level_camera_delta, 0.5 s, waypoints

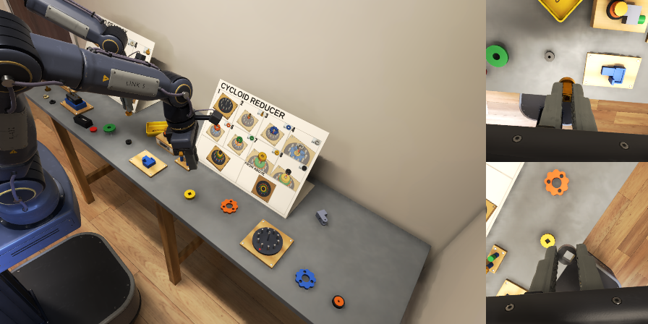R -89 595 606, 17 98 -1, -2 0 -100, 21. L -342 626 883, 0 100 0, 78 0 -62, 10. Base. Camera 809, 5 70 72, 100 -8 0

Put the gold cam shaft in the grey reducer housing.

R501500499500500500479 L501500499500500500490 B514392500
